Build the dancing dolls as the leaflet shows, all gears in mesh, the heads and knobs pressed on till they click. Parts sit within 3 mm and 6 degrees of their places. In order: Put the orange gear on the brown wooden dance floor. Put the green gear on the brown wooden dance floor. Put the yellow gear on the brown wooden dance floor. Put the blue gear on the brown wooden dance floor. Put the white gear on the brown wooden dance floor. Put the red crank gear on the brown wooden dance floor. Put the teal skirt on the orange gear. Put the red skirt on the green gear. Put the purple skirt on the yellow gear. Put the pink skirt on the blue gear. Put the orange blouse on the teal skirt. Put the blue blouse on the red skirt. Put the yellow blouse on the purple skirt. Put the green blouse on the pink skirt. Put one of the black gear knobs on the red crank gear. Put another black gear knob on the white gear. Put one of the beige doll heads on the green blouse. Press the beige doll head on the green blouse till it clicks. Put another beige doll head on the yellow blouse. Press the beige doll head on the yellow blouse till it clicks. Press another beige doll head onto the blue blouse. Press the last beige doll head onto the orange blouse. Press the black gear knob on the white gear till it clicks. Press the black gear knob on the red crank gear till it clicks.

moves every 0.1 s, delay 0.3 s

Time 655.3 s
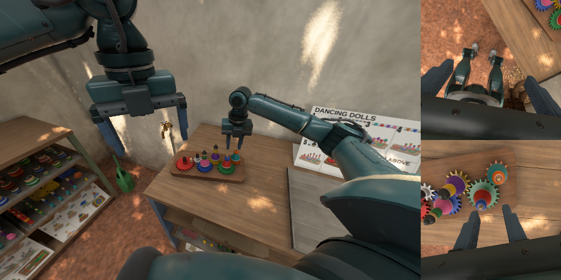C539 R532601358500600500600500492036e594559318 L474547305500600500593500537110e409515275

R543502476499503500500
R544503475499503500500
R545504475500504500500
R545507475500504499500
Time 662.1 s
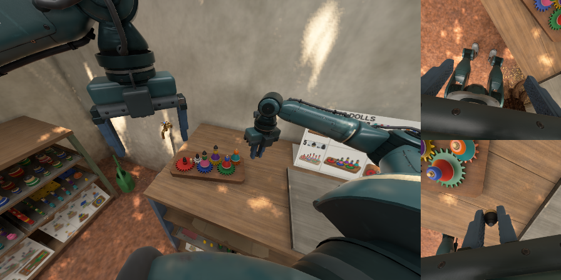C539 R545601349499600499597501526020e607557308 L474548305500600500593500537110e409515275

R472503513501498500500
R478504511
R485509507
R491513503
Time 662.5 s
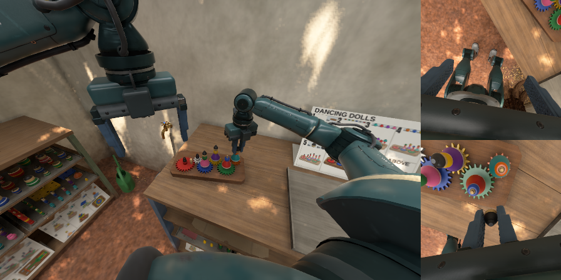C539 R529601356500600499595500532020e592562319 L474548305500600500593500537110e409515275

R496515502
R499512501
R500510500
R500507500
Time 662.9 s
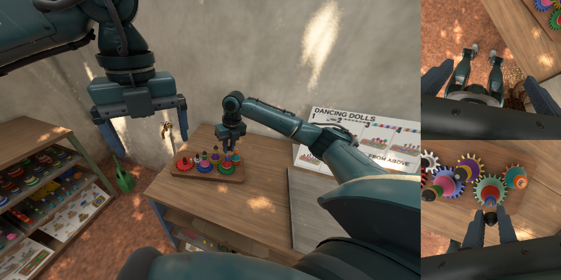C539 R522605360500600500595500533020e585564322 L474548305500600500593500537110e409515275

hold
hold
hold
R500501500
